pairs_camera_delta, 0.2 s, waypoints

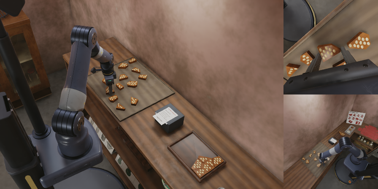R -197 -40 1619, 0 72 69, -26 -67 70, 62. Base. Camera 1130, 0 -72 -69

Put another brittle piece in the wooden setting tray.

position x=+1 y=-13 z=-11 grip=-5 | base forward=+0 left=+0 turn_left=+0.0
